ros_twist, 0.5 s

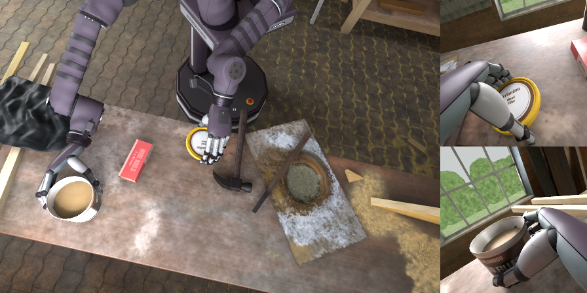R 511 -896 41, 90 -12 -41, -3 -98 21, 97, tips 16 -10 140, 21 103 140, 4 100 140, -13 95 136, -27 99 121. L 525 -514 16, -9 -32 -94, -91 41 -5, 114, tips 15 16 140, 21 -112 139, 4 -113 140, -13 -111 136, -28 -106 121. Camera 821 -729 757, -30 31 -90, 55 83 10

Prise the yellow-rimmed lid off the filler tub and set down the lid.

right_twist: {linear: {x: 0.001, y: 0.001, z: -0.007}, angular: {x: 0.00, y: 0.00, z: 0.00}}
right_gripper: {position: 0.084}
right_thumb: {thumb_x: -0.010, thumb_y: -0.061, thumb_z: -0.002}
right_index: {index_x: -0.001, index_y: 0.042, index_z: -0.002}
right_middle: {middle_x: -0.002, middle_y: 0.019, middle_z: 0.000}
right_ring: {ring_x: 0.000, ring_y: 0.002, ring_z: 0.000}
right_little: {little_x: 0.000, little_y: 0.002, little_z: 0.000}
left_twist: {linear: {x: 0.000, y: -0.001, z: 0.000}, angular: {x: 0.00, y: 0.00, z: 0.00}}
left_gripper: {position: 0.110}
left_thumb: {thumb_x: 0.003, thumb_y: 0.057, thumb_z: -0.010}
left_index: {index_x: 0.002, index_y: -0.031, index_z: -0.006}
left_middle: {middle_x: -0.003, middle_y: -0.038, middle_z: -0.002}
left_ring: {ring_x: -0.003, ring_y: -0.018, ring_z: -0.004}
left_little: {little_x: 0.000, little_y: 0.000, little_z: 0.000}
